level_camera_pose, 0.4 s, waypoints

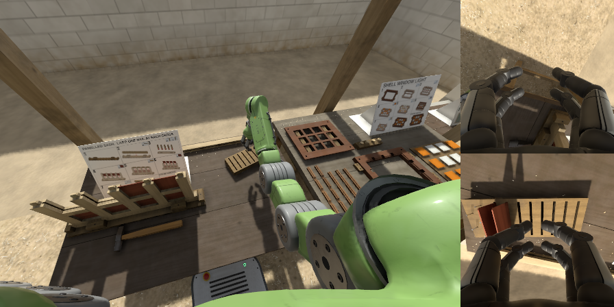R 114 659 559, 1 100 0, -86 1 -51, 12, tips 18 -14 147, 18 14 146, -18 14 147, -18 -14 147. L -816 645 -25, -14 99 2, -56 -10 82, 42, tips 18 29 146, 18 -30 147, -18 -29 147, -18 29 147. Base. Head -14 53. Camera 1544, 1 79 61, 100 -1 0
R529665390501600500414501449012t500500500i500500500m500500500r500500500 L296661244486599502444490582042t500500500i500500500m500500500r500500500 B500500500 E500500

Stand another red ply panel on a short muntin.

R531666392500600500414500449012i500500501 L298659246485599501444491583043m500499500 B530435497
